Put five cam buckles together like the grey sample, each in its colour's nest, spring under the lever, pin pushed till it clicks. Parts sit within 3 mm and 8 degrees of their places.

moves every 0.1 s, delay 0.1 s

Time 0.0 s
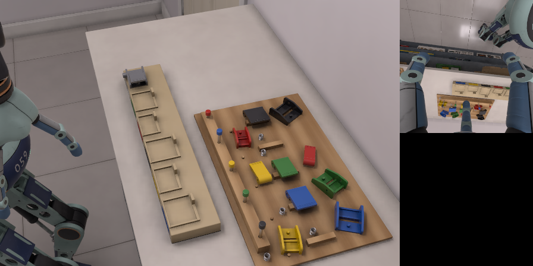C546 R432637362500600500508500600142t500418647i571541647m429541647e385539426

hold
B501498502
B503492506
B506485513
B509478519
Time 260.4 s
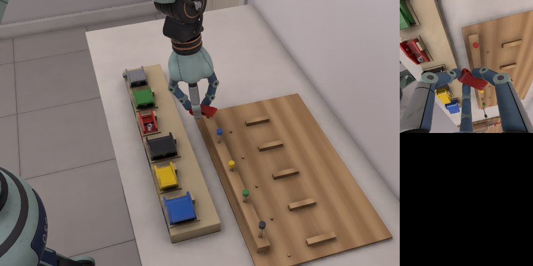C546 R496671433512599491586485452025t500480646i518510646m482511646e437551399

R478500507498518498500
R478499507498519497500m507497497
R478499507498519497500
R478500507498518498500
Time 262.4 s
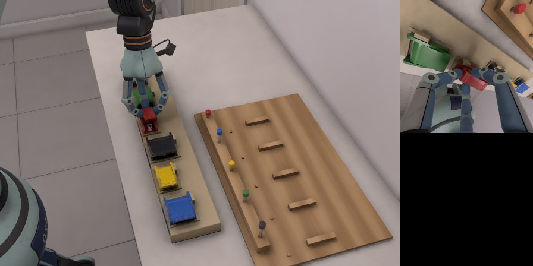C546 R470680440507596474529473408023t500482645i517509646m481510646e433554410

R498499500503500499500t500500499i495500498
R498500500503500499500t500499500
R499500500502500499500m505500498
Rt500501500i496498498m504499498
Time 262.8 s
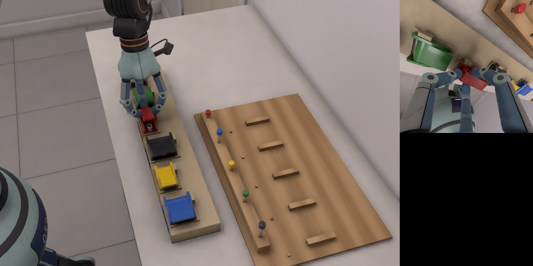C546 R469680440508597478529477407024t500482645i518510646m481510646e432552408

Rt500501500
Rm504499499
hold
Ri496499499
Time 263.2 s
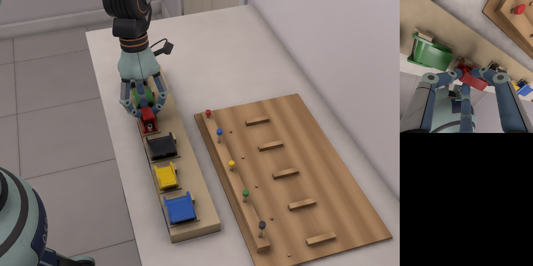C546 R469680440508597478529477407023t500482645i518509646m481510646e432552408

R499501500
hold
R500501500
R500502500
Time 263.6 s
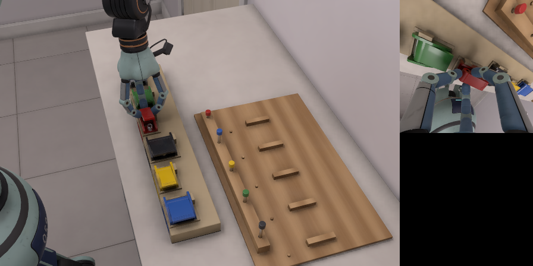C546 R469680440508597478529477407024t500482645i518509646m481510646e432552408

hold
R500501499m503499499
R500501499i495499498
hold
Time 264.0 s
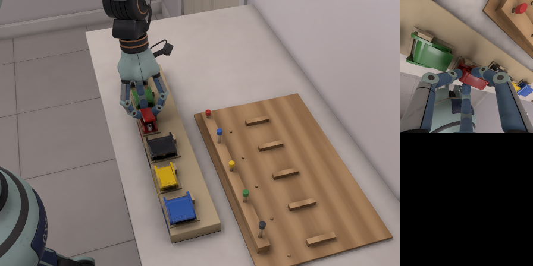C546 R469680440508597478529477407024t500482645i518509647m481510646e432553408

R500501500
hold
hold
hold
R501501501
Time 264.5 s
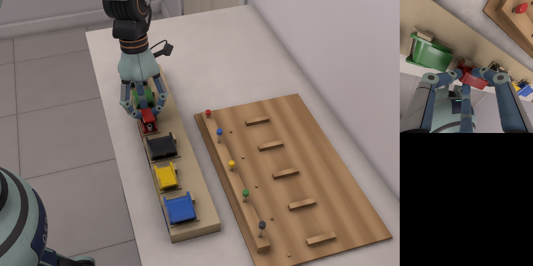C546 R469681440508597478529477407024t500482645i518510647m481510646e432553408

hold
R501501501
hold
hold
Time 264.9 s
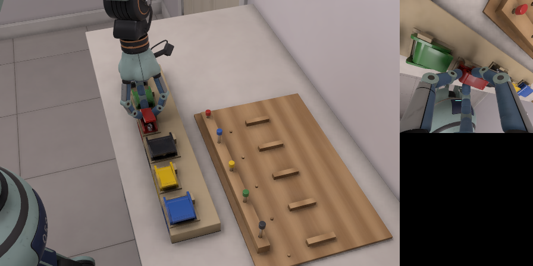C546 R469681440508597478529477407024t500482645i518510647m481510646e433553409

R500500500500501499500
R500500500500501497500
R500500500500502496500
R499500501500502497500
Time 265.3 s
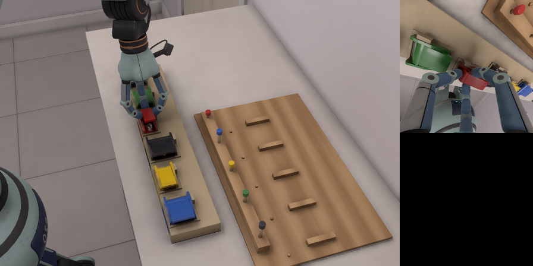C546 R470681440511597478526476407024t500482645i518510646m481510646e432553409

hold
hold
hold
R500501500
hold
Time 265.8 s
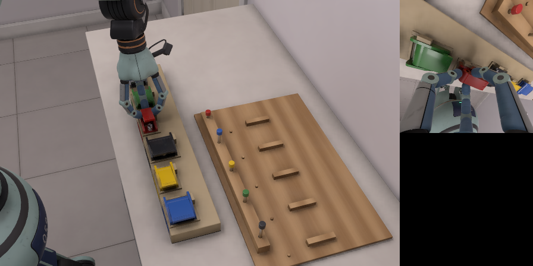C546 R469681441512597478525475406024t500482645i518510646m481510646e432553409

R500501500
R500502500
R500502500499500500500
R500502499
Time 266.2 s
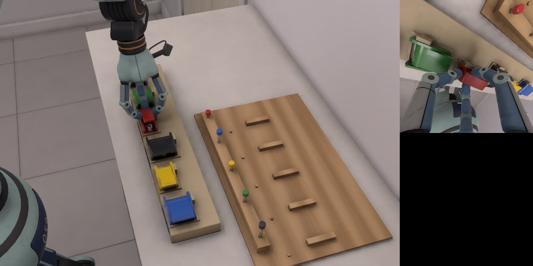C546 R469682441512597477525475407024t500482645i518510646m481510646e432553410

R500503500
hold
R500501500499500500500
R500501500
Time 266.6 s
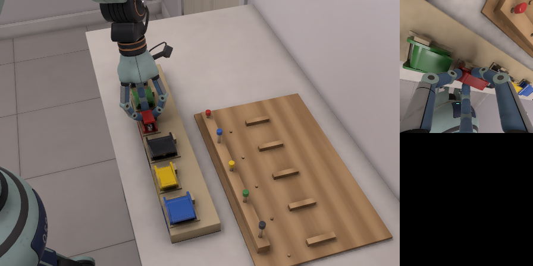C546 R469683440512596476525474407024t500482645i518510646m481510646e433554410

hold
Ri496498499
Rm504499498
hold
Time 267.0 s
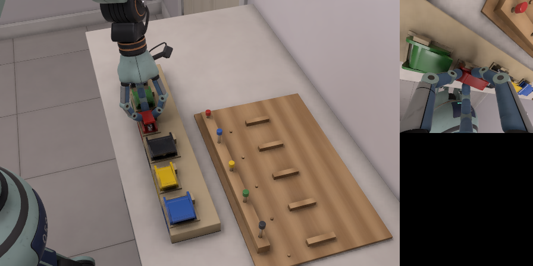C546 R469683440512596476525474407024t500482645i518509647m481510646e433554411

Ri497499499m503499499
Ri499500499m501500500
Rt500499500i501501500m499501500
Rt500496500i503502500m497502500
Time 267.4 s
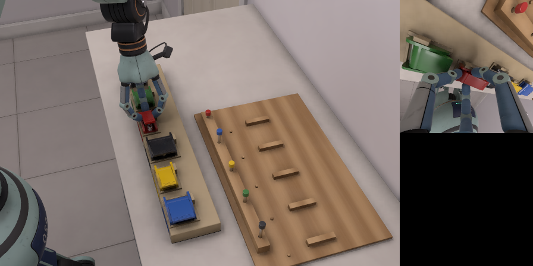C546 R469683440512596476525474407025t500482645i519510647m480511646e433554411

hold
Rt500497500i502502500m499501500
Rt500497501
Ri501501500
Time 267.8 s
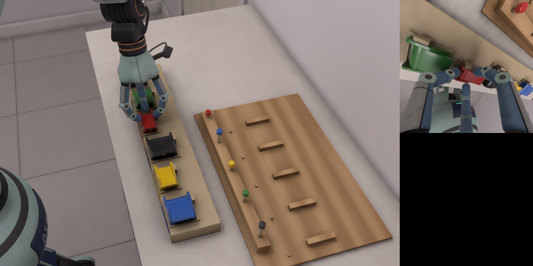C546 R469683440512596476525474407032t500478646i521512647m478512646e433554411

Rt500498501
hold
hold
R500498500t500499500
R500495500
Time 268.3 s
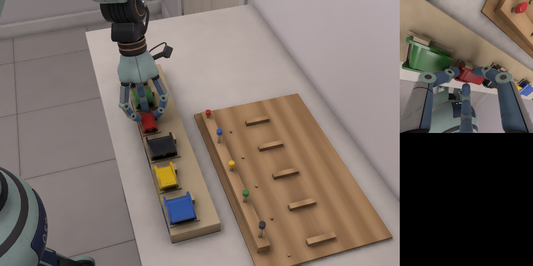C546 R469683440512596476525474407033t500476646i522512647m478512646e433554410

R500491500500499501500
R501489500500497501500
R504486501501492501500
R507485501502486501500
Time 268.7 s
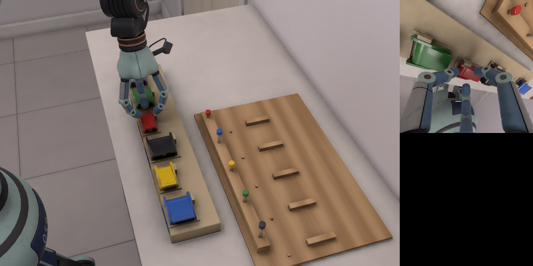C546 R470679441512597477529474408034t500475646i522512647m478512646e431551407

R510487500502480501500
R513490500502475502500
R515494500502473502500
R516497500502472502500
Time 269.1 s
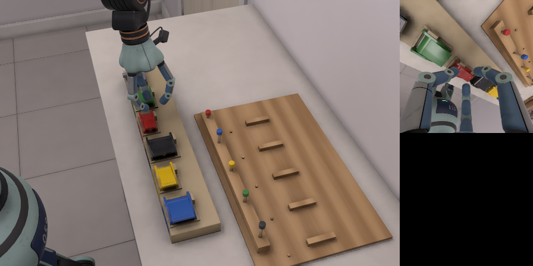C546 R475673441516598485557478421034t500475646i522512647m478512646e429549403

R516499500502472503500
R515499501502472503500
R516500501501472503500
R516500501501472503500
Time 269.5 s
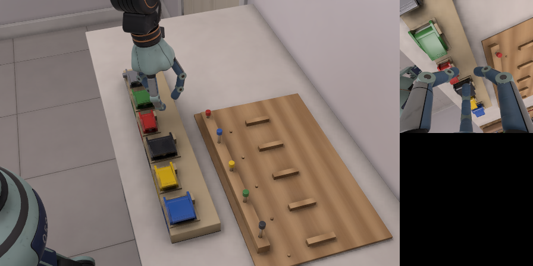C546 R481673442516599494586483451034t500475646i522512647m478512646e431549400

R516500501501471503500
R516500501501470503500
R516500501500471503500
R516500502499471503500
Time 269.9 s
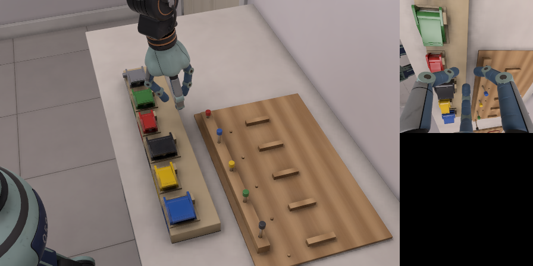C546 R488673442512599501599488491034t500475646i522512647m478512646e435551400

R516500502499471503500
R516500502499472503500
R516500502499471503500
R516501502498471503500
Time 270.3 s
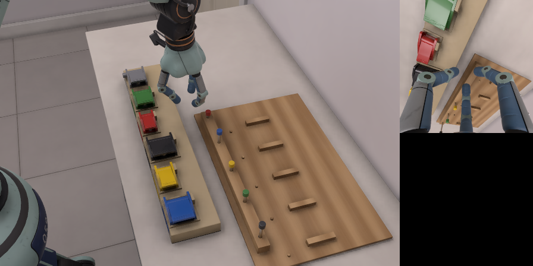C546 R495673443506600504594493534034t500475646i522512647m478512646e440554401

R515502501498472502500
R515504501498472502500
R514506501498474502500
R513507501498477501500
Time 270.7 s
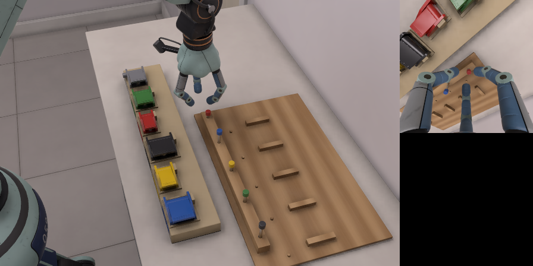C546 R502674444501600502572498570034t500475646i522512647m478512646e446558403

R509506501498483501500
R505504501499489500500
hold
R500501500500499500500
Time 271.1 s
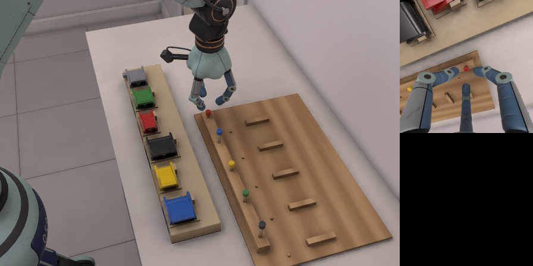C546 R505676444499600500555500584034t500475646i522512647m478512646e448561405

hold
hold
hold
hold
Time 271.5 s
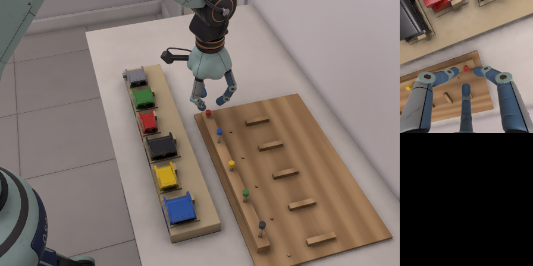C546 R505676444499600500554500584034t500475646i522512647m478512646e449561405

R500500501 B500499500
R500500502 B500498500
R499500503 B500497500
R499500504 B500496500
R499500504 B500495500
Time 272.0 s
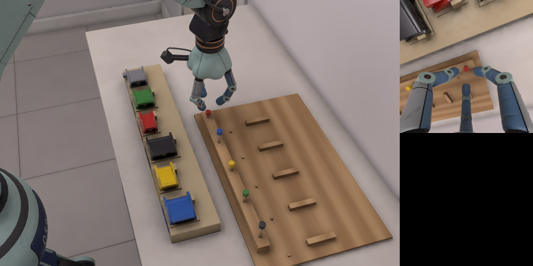C546 R505676444499600500554500584034t500475646i522512647m478512646e449561404

R499500505 B500495500
R499500506 B500494500
R499500507 B500493500
R499500507 B500492500
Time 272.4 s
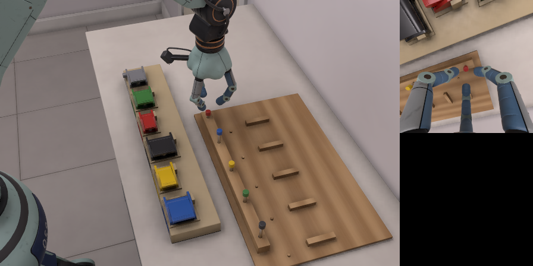C546 R505676444499600500554500584034t500475646i522512647m478512646e449562403

R498500507 B499492500
R498500509 B499491500
R498499510 B500490500
R498499510 B500489500
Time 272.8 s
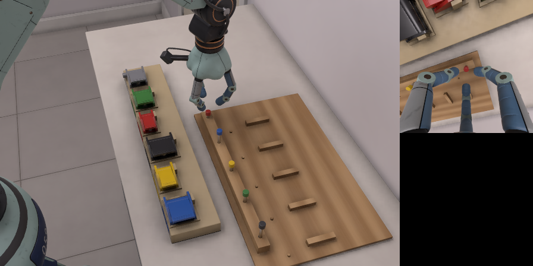C546 R505676444499600500554500584034t500475646i522512647m478512646e450562401

R498500510 B500489500
R497501512 B500489500
R497500513 B500488500
R498500512 B499487500
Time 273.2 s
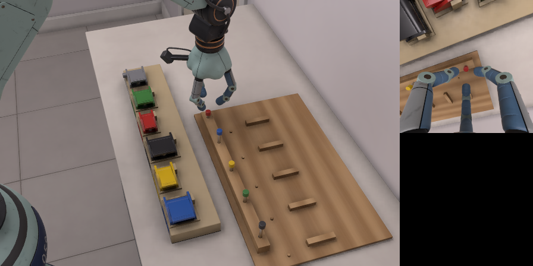C546 R505676445499600500554500584034t500475646i522512647m478512646e451564399

R498500512 B499486500
R497500513 B500486500
R497500515 B500485500
R497500515 B500485500
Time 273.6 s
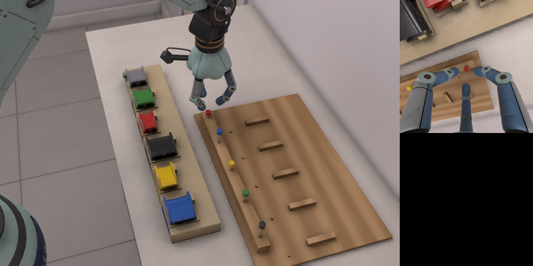C546 R505676444499600500554500584034t500475646i522512647m478512646e452565395

R497500514 B500485500
R497500515 B499484500
R497500516 B499484500
R497500516 B500484500
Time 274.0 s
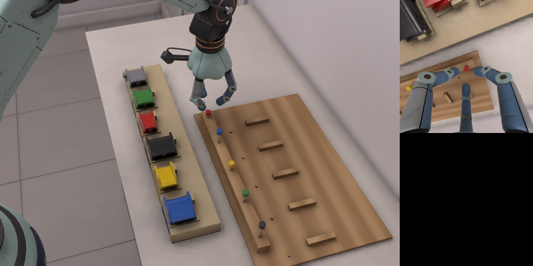C546 R505676444499600500554500584034t500475646i522512647m478512646e453567392

R497500516 B500483500
R497500516 B500483499
R496500515 B499483499
R496500517 B499483500
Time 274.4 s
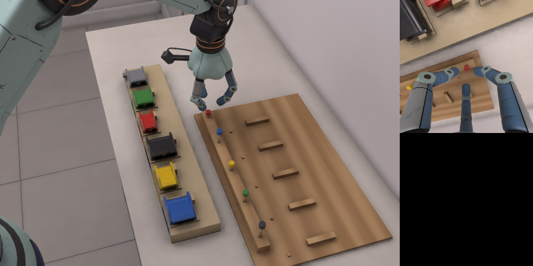C546 R505676444499600500555500584034t500475646i522512647m478512646e455570389

R496500517 B500483500
R497500517 B500483500
R498501517 B500482500
R496500517 B499482500
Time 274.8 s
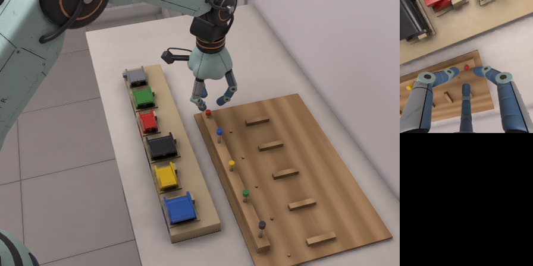C546 R506676444499600500555500584034t500475646i522512647m478512646e456573385

R496500516 B499483500
R497500516 B500483500
R497500517 B500483500
R497500517 B500483500
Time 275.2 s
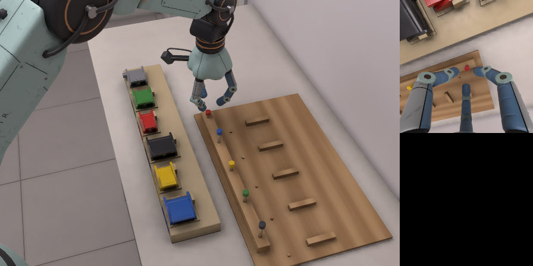C546 R505676444499600500555500584034t500475646i522512647m478512646e457576382

R497500516 B499483500
R496500516 B499483500
R496500515 B500484500
R497500515 B500484500
